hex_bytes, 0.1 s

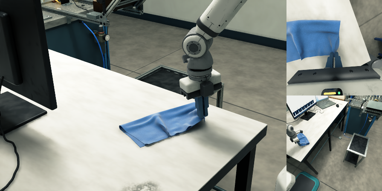R 156 569 971, 10 99 3, 91 -11 39, 4. Camera 616, -2 46 89, 100 3 0

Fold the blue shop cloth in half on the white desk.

8047FA80D7D6805802F36
